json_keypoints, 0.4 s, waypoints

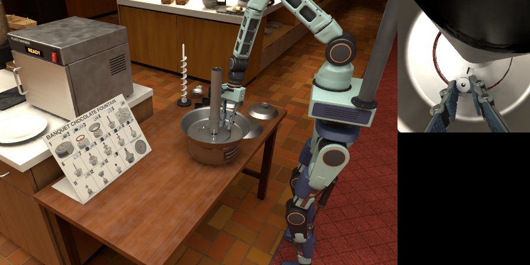R 438 58 141, 6 21 -97, 97 -25 1, 23. Base. Camera 151 1313 923, 27 -80 -54, -95 -33 1
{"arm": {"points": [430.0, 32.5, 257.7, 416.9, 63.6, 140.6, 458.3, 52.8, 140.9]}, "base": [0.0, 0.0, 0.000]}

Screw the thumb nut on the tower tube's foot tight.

{"arm": {"points": [416.7, 42.5, 257.8, 422.7, 74.3, 140.7, 449.0, 47.1, 140.7]}, "base": [0.1, 0.1, 0.000]}
